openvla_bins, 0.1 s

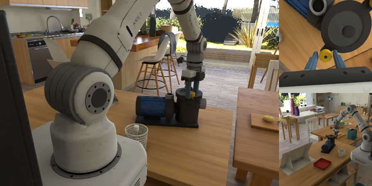R 239 6 929, 0 93 36, 78 -23 58, 42. Base. Camera 528, 1 -93 -36

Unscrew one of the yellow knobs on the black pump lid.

128 128 128 128 167 144 97 128 128 128
